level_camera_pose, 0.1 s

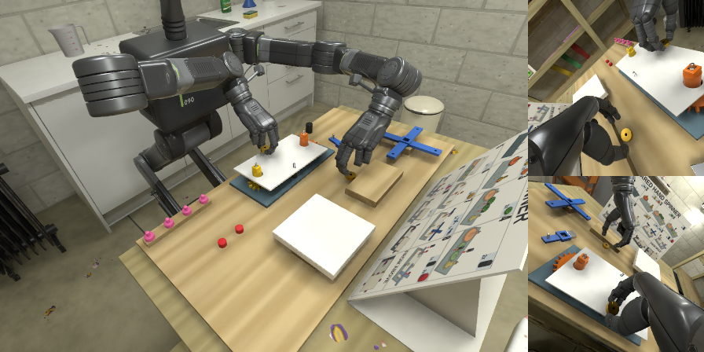R -30 446 660, 0 100 0, 72 0 -69, 19, tips 16 27 125, 25 60 126, 6 62 125, -11 43 56, -22 41 51. L 190 458 579, 0 100 0, 78 0 62, 46, tips 15 -16 124, 23 -77 125, 7 -78 125, -9 -40 66, -21 -39 59. Base. Camera 519, -5 64 77, 100 8 0
R492611415500600500572500431019t500500500i500500500m500500500r500500500l500500500 L547615395500600500578500562046t500500500i500500500m500500500r500500500l500500500 B500500500

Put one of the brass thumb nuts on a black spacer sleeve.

R492613415500600500572500431004t502510497i499494498m500496498 L548615395500600500578500562047
